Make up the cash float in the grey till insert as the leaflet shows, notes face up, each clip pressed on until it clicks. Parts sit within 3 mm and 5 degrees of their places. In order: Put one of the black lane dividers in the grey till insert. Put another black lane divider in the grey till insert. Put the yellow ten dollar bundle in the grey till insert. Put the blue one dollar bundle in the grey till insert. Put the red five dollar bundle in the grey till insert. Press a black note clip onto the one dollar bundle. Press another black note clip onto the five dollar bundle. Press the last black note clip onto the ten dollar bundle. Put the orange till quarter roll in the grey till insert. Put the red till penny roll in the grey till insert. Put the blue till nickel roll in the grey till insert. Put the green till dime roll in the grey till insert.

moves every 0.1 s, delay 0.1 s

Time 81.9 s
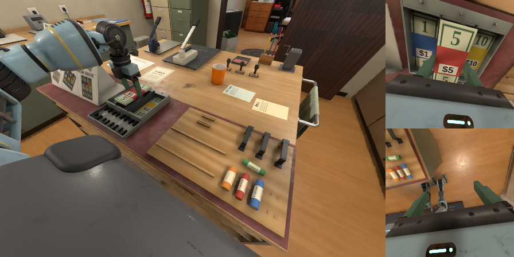C549 R587543237500600501585500447110e605494162 L432588378500600500585500448065e386540317 E532549

L500500500
hold
L501502500
L501503500
L501504501
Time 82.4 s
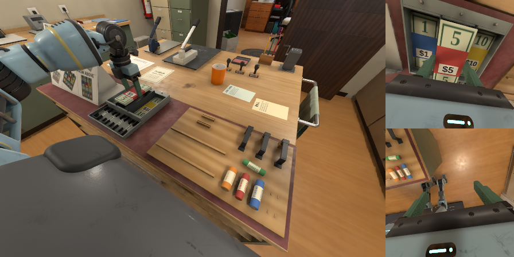C549 R587543237500600501585500447110e605494162 L432589378500600500585500448065e386541317 E532549

L500504501
L500504500
L500503500
L500503500500501500500
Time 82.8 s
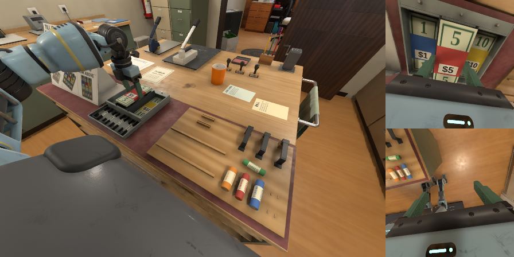C549 R587543237500600501585500447110e605494162 L433591378500600500585500448065e386541317 E532549

L500504500
L500503500
L500502500
hold
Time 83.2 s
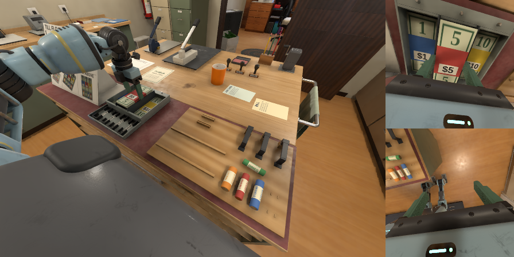C549 R587543237500600501585500447110e605494162 L433592378500600500585500447065e386541317 E532549

hold
L500500500
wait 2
L500500500500500500514
L500500500500500500511
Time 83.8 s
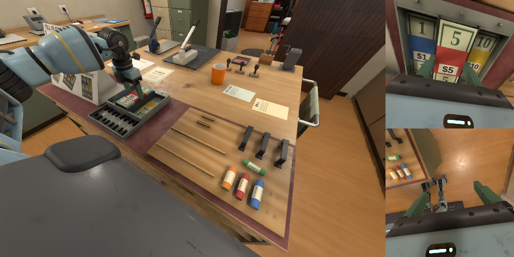C549 R587543237500600501585500447110e605494162 L433593379500600500585500447068e386541317 E532549

hold
hold
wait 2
L500493500
L502487499500499500503
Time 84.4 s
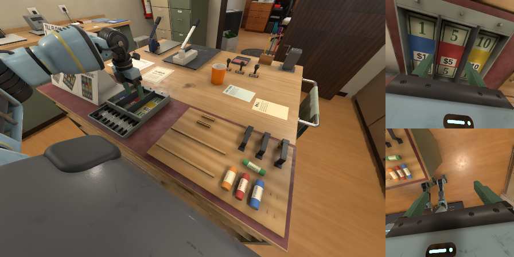C549 R587543237500600501585500447110e605494162 L432593379500600500585500447076e386541317 E532549

L508485497
L514488494500500500495
L523492490
L530497488500500500490
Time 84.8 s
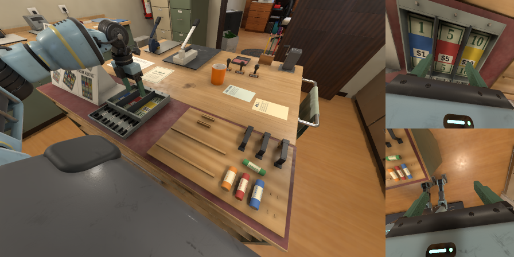C549 R587543237500600501585500447110e605494162 L436587377500600500585500448079e387540318 E532549

L533500488e512493507
L533500488
L533499487
L533500487500500500495
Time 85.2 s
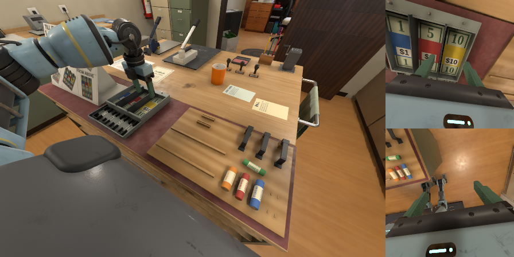C549 R587543237500600501585500447110e605494162 L449586372500600500585500448069e391538321 E532549

L533500487
L533501487
L532500487
L533500487500500499495
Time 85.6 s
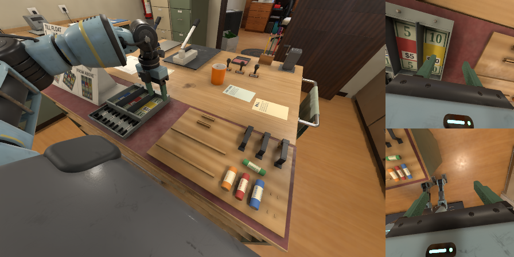C549 R587543237500600501585500447110e605494162 L464586366500600500585500448064e398537325 E532549

L533500487e522493509
L534500486499500500497
L533498487
L533499487
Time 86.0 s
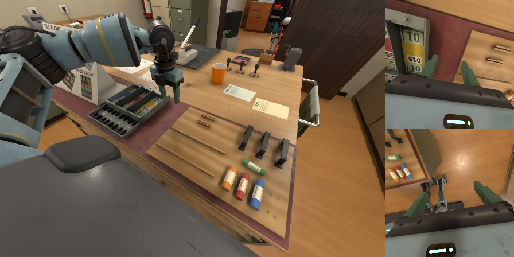C549 R587543236500600501585500447110e605493162 L478586360500600500585500448056e408534329 E532549

L533500487
L533500487500500500495
L533500487
L533500487e526494504
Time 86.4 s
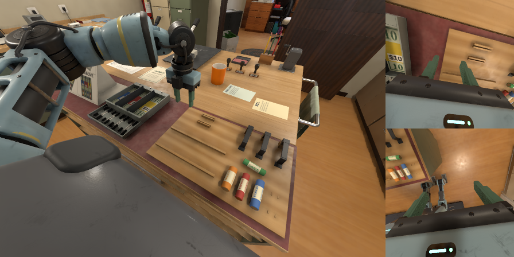C549 R587542236500600501585500447110e605493162 L492585355500600500585500448051e419532333 E532549

L533500487
L533499487500500500495
L533500486
L533500487500500499497
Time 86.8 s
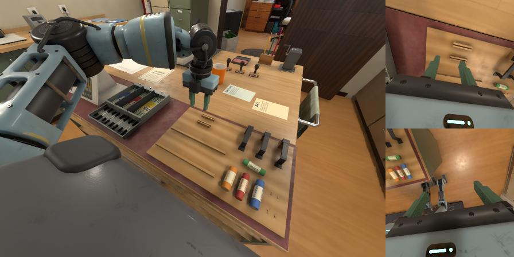C549 R587543237500600501585500447110e605493162 L507585349500600500585500448046e431531334 E532549

L533500488
L533500488
L534500487
L534500487501500500495
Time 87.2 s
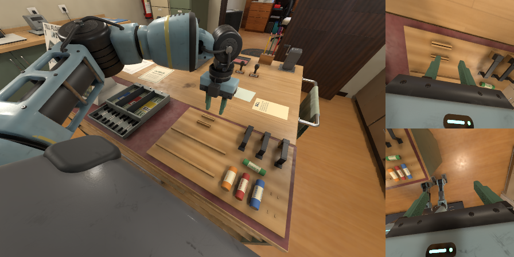C549 R587543237500600501585500447110e605493162 L521585344500600499585500448043e445530334 E532549

L533500487
L533500487500500500500e532497492
L533501487
L532502487
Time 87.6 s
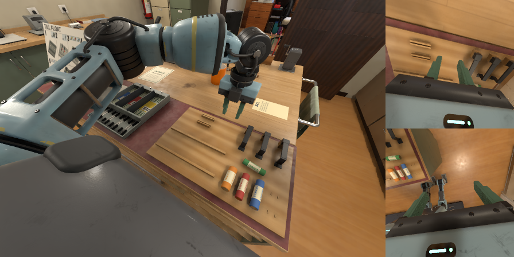C549 R587543237500600501585500447110e605494162 L536585338500600500585500448038e459530332 E532549

L530504487
L526507489500500499503
L521507491
L515505493
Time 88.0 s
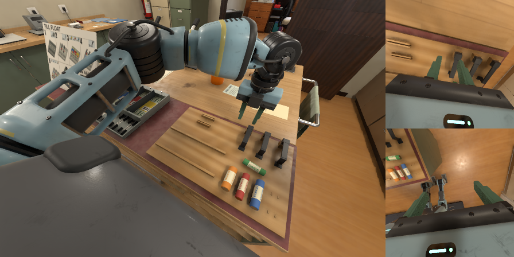C549 R587542236500600501585500447110e605493162 L549587333500600500585500448038e472531328 E532549

L508503496500500500495
hold
hold
hold
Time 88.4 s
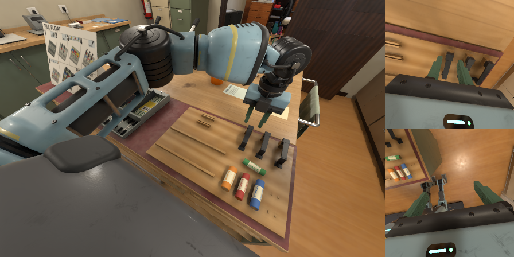C549 R587542236500600501585500447110e605493162 L553588331500600500585500448036e476532326 E532549

hold
hold
L500502500
L500504500500500500503
L500507501
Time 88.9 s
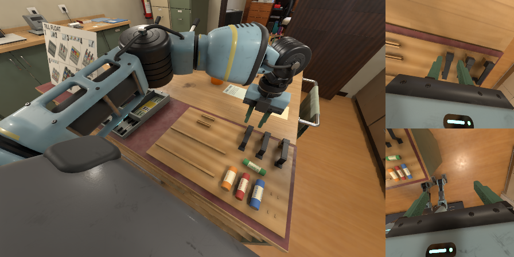C549 R587542236500600501585500447110e605493162 L553589331500600500585500448036e476532326 E532549

L500509501501500500493
L500510500
L500509499500500500493
L500509500
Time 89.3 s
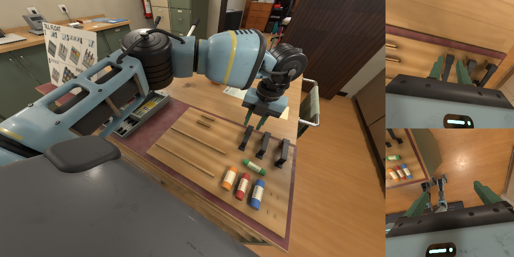C549 R587542236500600501585500447110e605493162 L553592331500600500585500448032e476534326 E532549

L500509500
L500508500
L500506500
hold
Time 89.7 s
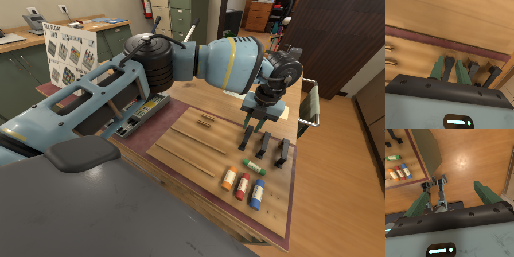C549 R587542236500600501585500447110e605493162 L553596331500600500585500448030e476536327 E532549

L500500500500500500503
hold
L500500500500500500496
hold
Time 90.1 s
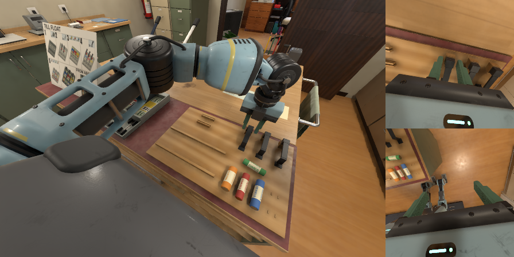C549 R587542236500600501585500447110e605493162 L553597331500600500585500448033e476536327 E532549

hold
hold
hold
L500500500500500500471
hold
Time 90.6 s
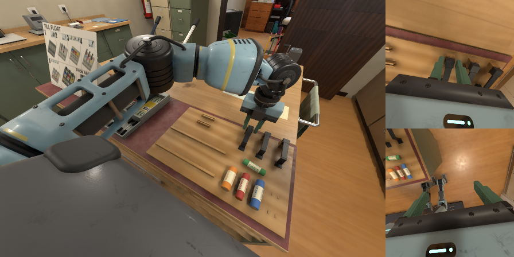C549 R587542236500600501585500447110e605493162 L553597331500600500585500448029e476536327 E532549

hold
hold
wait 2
L500493500
L500485500
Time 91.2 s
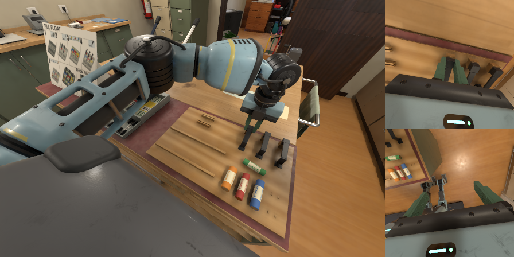C549 R587542236500600501585500447110e605493162 L553597331500600500585500448019e476536327 E532549

L499478501
L496476502
L488479508
L480486513
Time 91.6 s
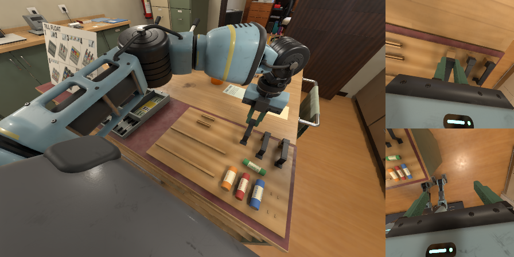C549 R587542236500600501585500447110e605493162 L552587332500600500585500448019e475532326 E532549

L473492517
L471494519
L470495520e472493508
L469496519
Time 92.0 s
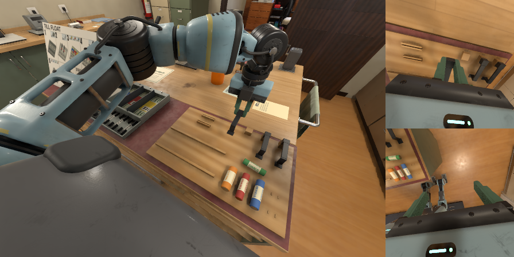C549 R587542236500600501585500447110e605493162 L540584339500600500585500448019e465530330 E532549

L469496519
L469496520
L469497519
L469498519
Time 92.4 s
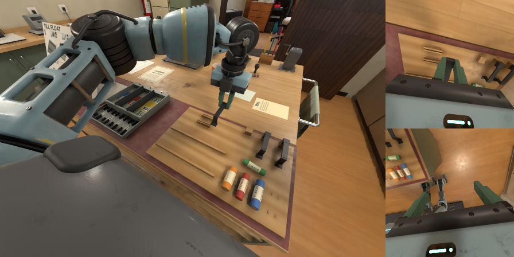C549 R587542236500600501585500447110e605493162 L527582348500600500585500448019e452528333 E532549

L470499519
L469499520
L470500520
L470500520
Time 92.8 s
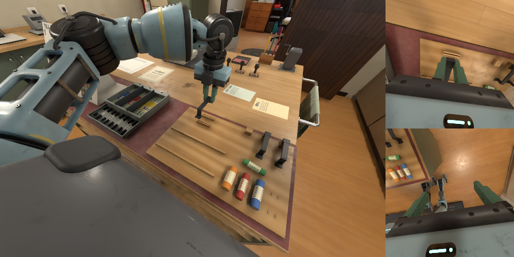C549 R587542236500600501585500447110e605493162 L513581356500600500585500448019e440529334 E532549

L469501519501500501500
L468500519
L469500519
L470500520e479500497
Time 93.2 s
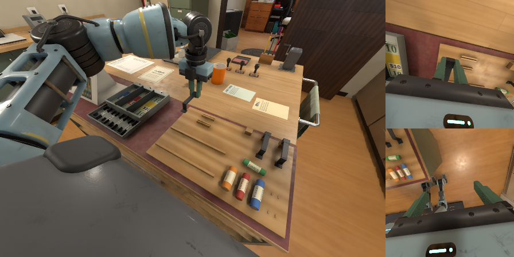C549 R587542236500600501585500447110e605493162 L500581364500600501585501448019e430531334 E532549

L469500520
L469500519500500500500
L470501519
L470500519
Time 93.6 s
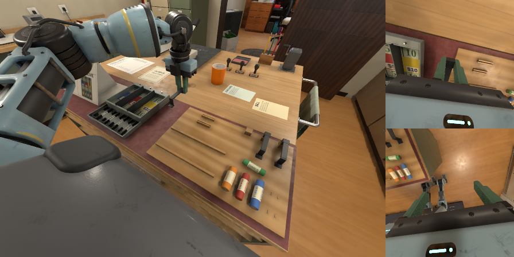C549 R587543237500600501585500447110e605493162 L486582373500600501585501448019e421532333 E532549

L469499519
L469499519
L469499519
L469500520
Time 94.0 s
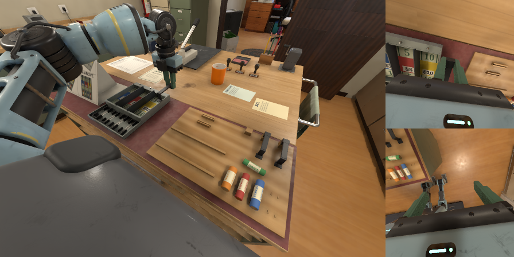C549 R587543237500600501585500447110e605493162 L473582381500600500585500448019e415533332 E532549

L469500520e491499497
L470501519
L470500519
L469501519
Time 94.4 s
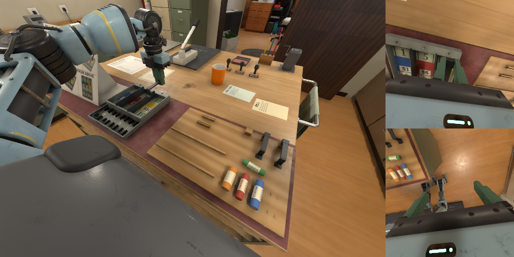C549 R587543237500600501585500447110e605494162 L460582390500600500585500448019e411534331 E532549

L470500519
L470500520
L470499520
L470499520
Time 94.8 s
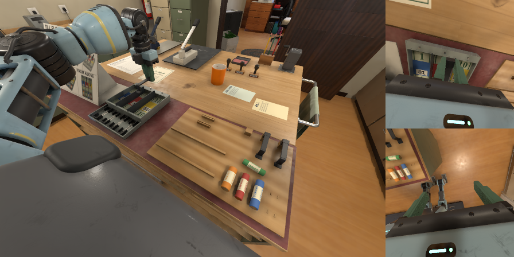C549 R587543237500600501585500447110e605494162 L446582398500600500585500448019e410535330 E532549

L470500519
L470502518
L475508515
L481514512
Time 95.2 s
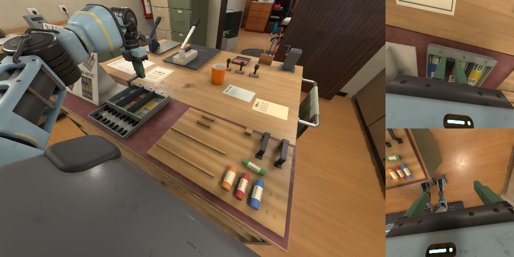C549 R587543237500600501585500447110e605494162 L433583406500600500585500448019e413536332 E532549

L487516508
L493514505
L497508502
hold
